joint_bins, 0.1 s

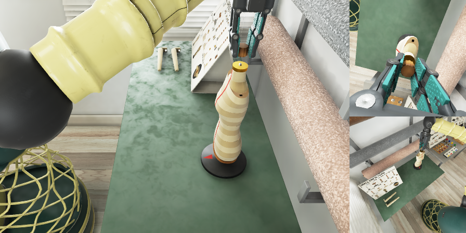R joints 141 52 59 83 118 104 -43, 731 -435 390, 0 1 -100, 93 -36 0, 25. Torso joints 405. Base. Camera 373 -929 698, 28 70 -66, 93 -36 1

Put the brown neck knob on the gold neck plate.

128 129 128 129 127 127 128 33 128 128 128 128
